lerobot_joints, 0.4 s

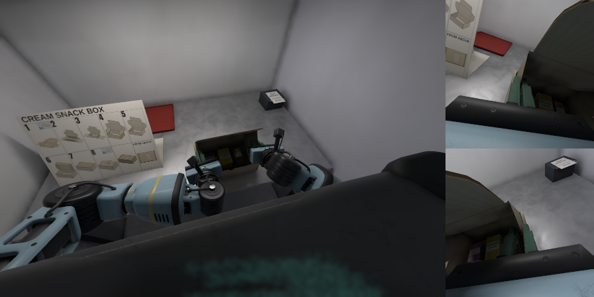R joints 24 42 -36 132 -10 -71 61, 469 -237 141, 88 -3 -48, -8 -99 -7, 15. L joints 73 10 -101 107 -16 -103 104, 469 -11 143, 95 6 -29, 8 -99 7, 3. Torso joints 485. Base. Head -14 52. Camera 127 -19 601, 60 -15 -79, -24 -97 0
{"right_j1.pos": 23.7, "right_j2.pos": 41.6, "right_j3.pos": -35.8, "right_j4.pos": 131.7, "right_j5.pos": -9.5, "right_j6.pos": -70.8, "right_j7.pos": 61.2, "right_grip.pos": 14, "left_j1.pos": 73.3, "left_j2.pos": 9.8, "left_j3.pos": -100.8, "left_j4.pos": 107.2, "left_j5.pos": -16.1, "left_j6.pos": -103.3, "left_j7.pos": 103.6, "left_grip.pos": 2, "t1.pos": 485.3, "forward.pos": 0.0, "left.pos": 0.0, "turn_left.pos": 0.0, "pan.pos": -13.9, "tilt.pos": 52.0}

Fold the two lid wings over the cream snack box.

{"right_j1.pos": 23.5, "right_j2.pos": 41.1, "right_j3.pos": -30.2, "right_j4.pos": 140.1, "right_j5.pos": 1.5, "right_j6.pos": -85.0, "right_j7.pos": 65.4, "right_grip.pos": 18, "left_j1.pos": 72.8, "left_j2.pos": 9.7, "left_j3.pos": -101.8, "left_j4.pos": 106.6, "left_j5.pos": -17.4, "left_j6.pos": -103.0, "left_j7.pos": 104.1, "left_grip.pos": 0, "t1.pos": 485.4, "forward.pos": 0.0, "left.pos": 0.2, "turn_left.pos": 0.0, "pan.pos": -13.8, "tilt.pos": 52.0}
